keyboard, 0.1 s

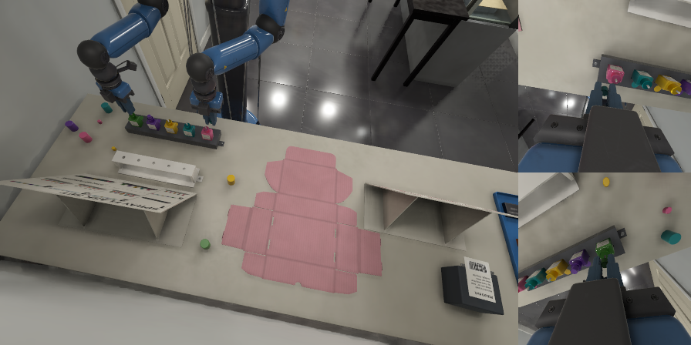R -439 706 592, 0 100 0, -91 0 42, 13. L -132 691 543, 1 100 -1, -99 1 17, 13. Base. Camera 827, 5 90 44, 100 -6 0

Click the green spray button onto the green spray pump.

R> x6 L> a23 f1 w3 x6
